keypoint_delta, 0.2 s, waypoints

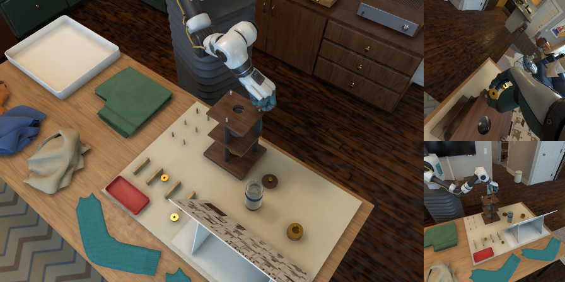R 126 890 748, 0 100 -1, 87 -1 -49, 19, tips 14 28 125, 24 62 125, 6 63 125, -10 43 56, -22 42 51. Base. Camera 1199, -3 83 56, 100 3 0

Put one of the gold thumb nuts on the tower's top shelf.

R500506499511499497487500511t501518495i498492497m500492497r501499501l501500500 B499500500
